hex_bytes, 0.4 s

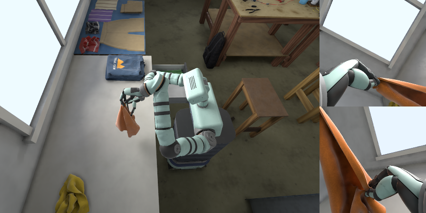R -134 879 489, -7 44 -89, -100 -5 6, 2, tips 11 27 105, 18 40 105, 2 43 106. L -129 656 428, -42 87 -25, 90 43 -4, 0, tips 10 -38 103, 17 -34 102, 2 -41 106. Base. Camera 1932, 5 85 53, 100 -6 0

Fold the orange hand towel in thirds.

8137EB85B800800800FFF800800800800800800800800800800800800800800800FE9800800800800800800800800800800800800
